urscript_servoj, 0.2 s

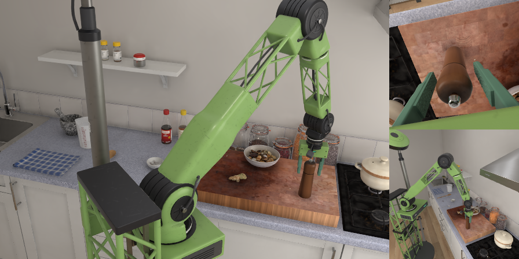R joints -5 44 115 0 21 140, 781 64 1087, 0 0 -100, -71 70 0, 72. Torso joints 900. Base. Camera -400 -794 1956, 51 74 -45, 83 -56 3
servoj([-0.0883, 0.7735, 2.0014, -0.0038, 0.3652, 2.4407])
rq_move(79)
set_torso([0.900])
set_base([0.000, 0.000, 0.0000])

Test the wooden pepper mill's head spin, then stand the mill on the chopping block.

servoj([-0.0895, 0.7444, 1.9987, -0.0036, 0.3968, 2.4416])
rq_move(72)
set_base([0.000, 0.000, 0.0002])
